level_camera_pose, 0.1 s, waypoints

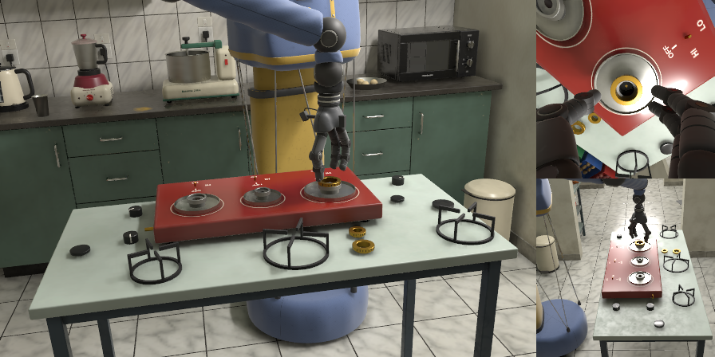R 146 500 1423, 0 100 0, 58 1 82, 81, tips 0 -53 177, 15 51 178, -15 51 178. Base. Camera 632, -2 34 94, 100 5 0
R536625606500600500558501582081t500500500i500500500m500500500 B500500500

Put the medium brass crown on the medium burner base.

R536625606500600500558501582080t500501500i500499500m500499500
